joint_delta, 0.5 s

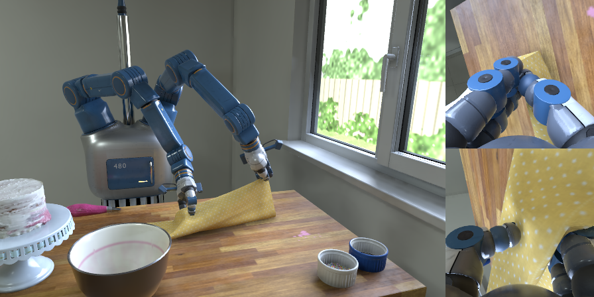R joints -36 88 -1 78 -122 44 -38, 563 180 51, 79 4 -61, -61 -2 -79, 1, tips 0 -10 106, 15 13 111, -15 13 111. L joints -7 70 -50 63 -4 56 154, 556 421 153, -18 47 -86, 93 -20 -30, 0, tips 0 4 116, 16 -6 119, -18 -8 119. Torso joints 360. Camera 1453 34 469, -94 26 -23, 26 96 1

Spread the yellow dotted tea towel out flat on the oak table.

R523481500551455517541529t500484510i500512507m500512507 L499500500500500500500500t500495497i500501499m502504499
